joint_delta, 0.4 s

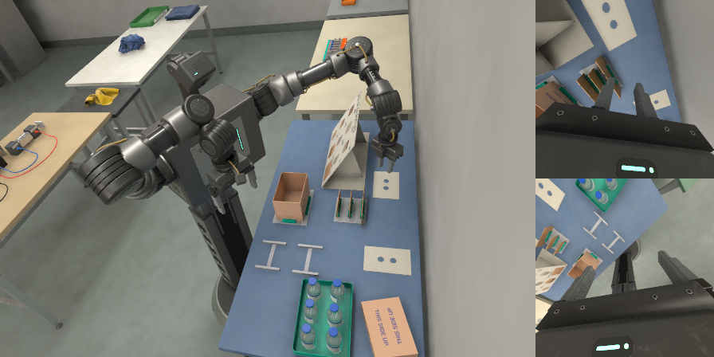R joints 134 21 -86 121 -84 45 -166, 369 -118 503, 0 0 -100, 0 -100 0, 110. L joints 117 58 -132 104 -69 10 35, 474 466 229, 0 -1 -100, 99 -13 0, 34. Torso joints 872. Base. Camera 1016 -444 1222, -60 41 -69, 68 71 -17

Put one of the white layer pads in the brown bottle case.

R503500500497498503496500 L351581559438539422124500 T498 B500500500
